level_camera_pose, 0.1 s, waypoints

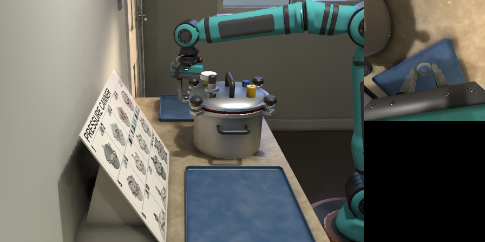R 20 494 1341, -1 100 0, -97 -1 24, 39. Camera 1439, 0 40 92, 100 0 0
R505624585499600500403499524039

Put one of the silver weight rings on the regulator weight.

R505622585500600500403500524000
